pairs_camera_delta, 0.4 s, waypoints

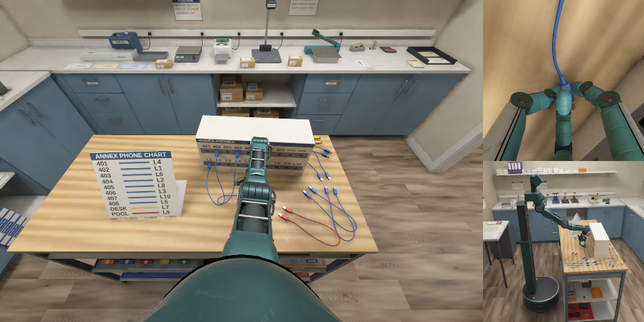R 58 114 886, -2 48 88, 6 -88 48, 9, tips 0 -8 152, 16 9 156, 10 -6 134. Base. Head 0 50. Camera 775, 0 -64 -77

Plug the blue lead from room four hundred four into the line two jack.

position x=-7 y=+0 z=-1 rotation rx=-0.6 ry=-5.8 rz=-13.2 grip=-9 thumb thumb_x=+0 thumb_y=+12 thumb_z=-6 index index_x=-14 index_y=-8 index_z=-6 middle middle_x=+0 middle_y=+0 middle_z=+0 | base forward=+0 left=+0 turn_left=+0.0
